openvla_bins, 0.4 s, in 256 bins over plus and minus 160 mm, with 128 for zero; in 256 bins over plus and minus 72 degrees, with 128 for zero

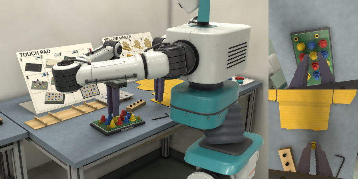R 117 42 1469, 0 95 31, 61 24 -75, 12. L -85 92 1254, 0 95 31, -61 -24 75, 23. Base. Camera 1354, 0 -95 -30

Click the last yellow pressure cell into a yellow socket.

106 108 100 128 128 128 1 94 120 98 128 128 128 56 128 128 128
